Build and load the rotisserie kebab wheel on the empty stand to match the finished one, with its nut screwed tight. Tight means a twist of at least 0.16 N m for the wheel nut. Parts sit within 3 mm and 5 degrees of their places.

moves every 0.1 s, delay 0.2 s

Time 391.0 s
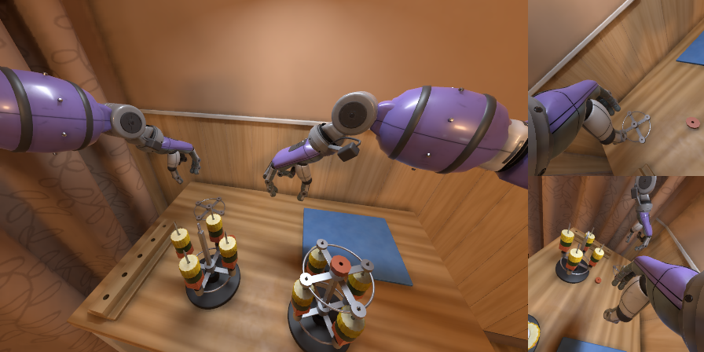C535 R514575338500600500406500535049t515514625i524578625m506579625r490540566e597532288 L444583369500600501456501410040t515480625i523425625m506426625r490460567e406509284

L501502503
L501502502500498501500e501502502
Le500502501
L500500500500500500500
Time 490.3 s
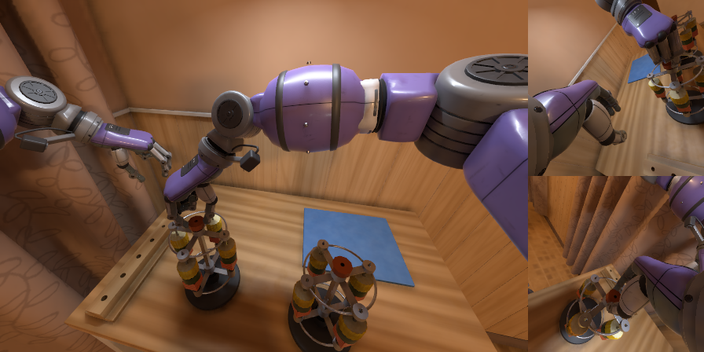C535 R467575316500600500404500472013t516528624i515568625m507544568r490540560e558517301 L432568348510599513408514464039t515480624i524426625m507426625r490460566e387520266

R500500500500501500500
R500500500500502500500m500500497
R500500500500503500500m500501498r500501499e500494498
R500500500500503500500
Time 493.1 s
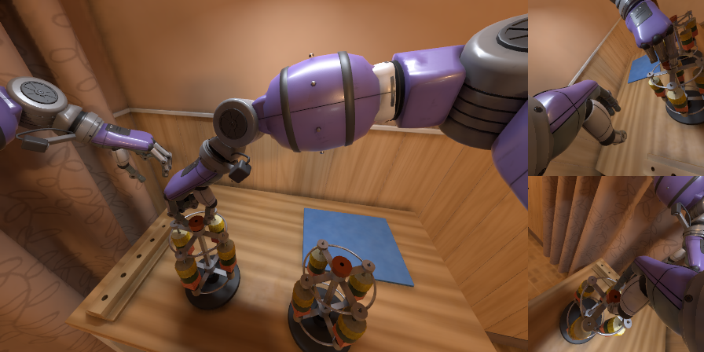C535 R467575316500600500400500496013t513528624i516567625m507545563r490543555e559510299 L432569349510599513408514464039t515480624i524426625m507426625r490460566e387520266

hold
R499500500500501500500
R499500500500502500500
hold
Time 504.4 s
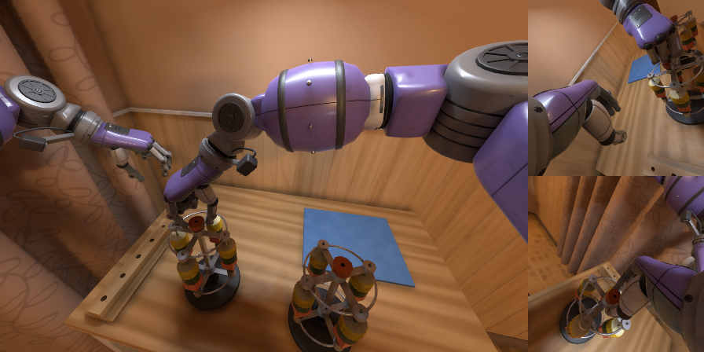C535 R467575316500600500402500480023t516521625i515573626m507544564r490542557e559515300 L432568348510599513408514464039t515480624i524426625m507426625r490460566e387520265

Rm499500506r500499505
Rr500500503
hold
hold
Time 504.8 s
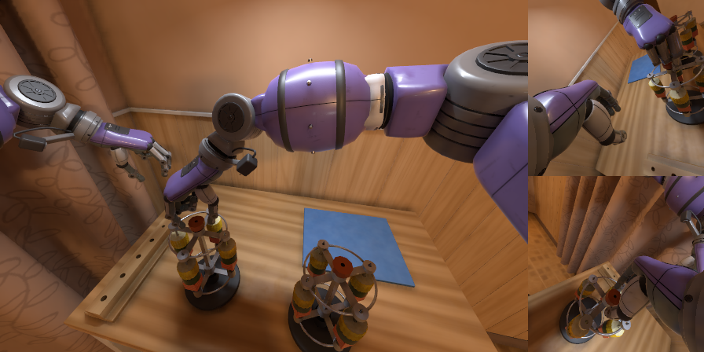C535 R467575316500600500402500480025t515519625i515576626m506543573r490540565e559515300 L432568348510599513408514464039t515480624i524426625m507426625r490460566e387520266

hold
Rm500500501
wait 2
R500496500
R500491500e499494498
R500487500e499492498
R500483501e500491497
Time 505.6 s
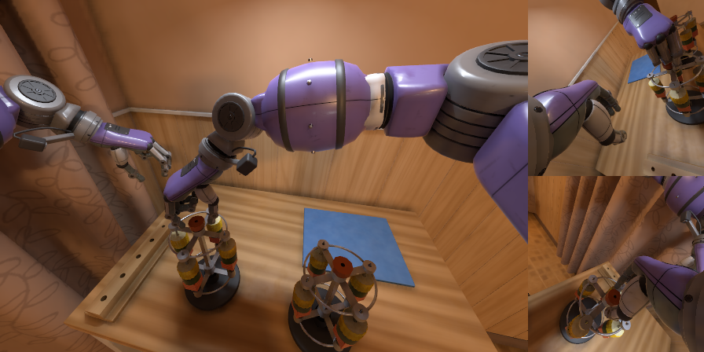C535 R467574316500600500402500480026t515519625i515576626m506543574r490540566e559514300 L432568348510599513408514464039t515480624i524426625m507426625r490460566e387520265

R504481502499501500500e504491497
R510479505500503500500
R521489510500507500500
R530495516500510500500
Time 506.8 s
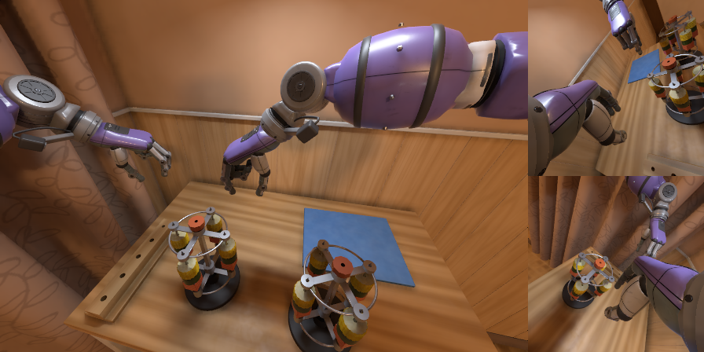C535 R494566331500600500401500513026t515519625i515576626m506543574r490540566e582509291 L432568348510599513408514464039t515480624i524426625m507426625r490460566e387520265

R527506508500507500500e517500490
R524506507500506500500
R520504505500505499500
R517503504500504499500
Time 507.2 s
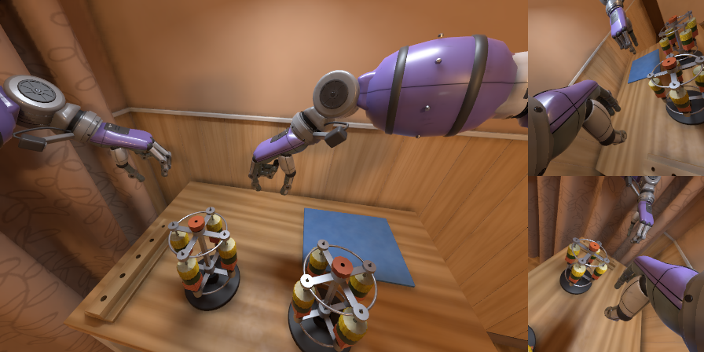C535 R507569335499600500403499525026t515519625i515576626m506543574r490540566e590510286 L432568348510599513408514464039t515480624i524426625m507426625r490460566e386520265

R512503503500503500500
R509502503500503500500
hold
hold
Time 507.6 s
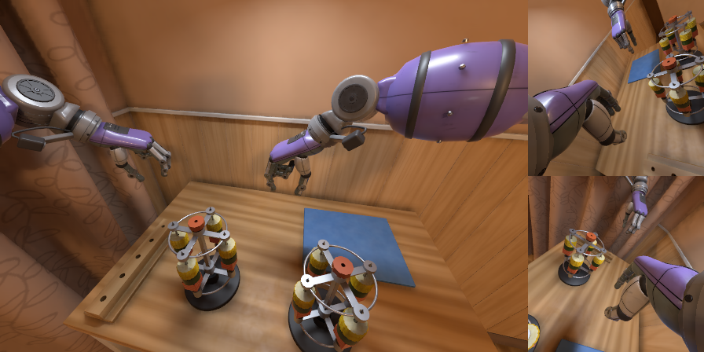C535 R514570336500600500405500531026t515519625i515576626m506543574r490540566e594511284 L432568348510599513408514464039t515480624i524426625m507426625r490460566e386520265

R500500500
hold
hold
hold
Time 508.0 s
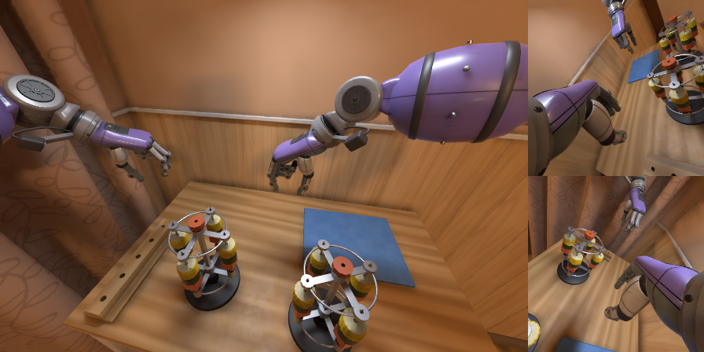C535 R515570337500600500405500532026t515519625i515576626m506543574r490540566e594511284 L432568348510599513408514464039t515480624i524426625m507426625r490460566e386520265

hold
hold
hold
hold
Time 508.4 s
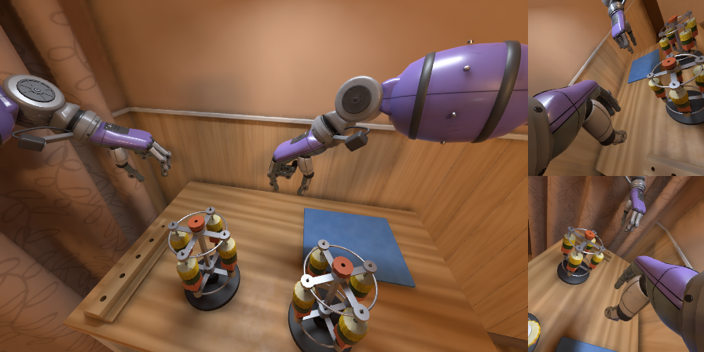C535 R515570337500600500405500532026t515519625i515576626m506543574r490540566e594511284 L432568348510599513408514464039t515480624i524426625m507426625r490460566e386520265

hold
hold
hold
hold
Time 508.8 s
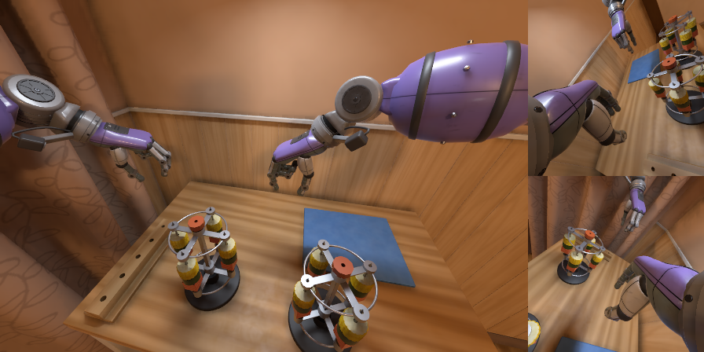C535 R515570337500600500405500532026t515519625i515576626m506543574r490540566e594511284 L432568348510599513408514464039t515480624i524426625m507426625r490460566e386520265

done
